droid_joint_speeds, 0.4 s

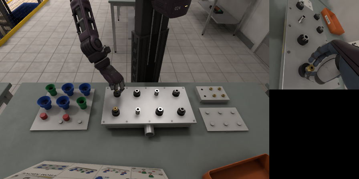R joints 61 108 -99 99 141 -27 -75, 296 -489 98, 4 -3 -100, 91 42 2, 20, tips 12 23 105, 20 56 106, 5 55 105, -8 35 51, -18 34 46. Torso joints 741. Base. Camera 706 -670 583, -56 38 -74, 53 85 3

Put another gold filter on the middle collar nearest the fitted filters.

[-0.30, 0.08, 0.43, 0.27, -0.32, 0.05, 0.50, 0.72, 0.000, 0.000, 0.000, 0.000, 0.000, 0.000, 0.000, 0.004, 0.000, 0.000, 0.000, 0.006, 0.000, -0.003, 0.008, 0.000, 0.000, 0.000, 0.000]
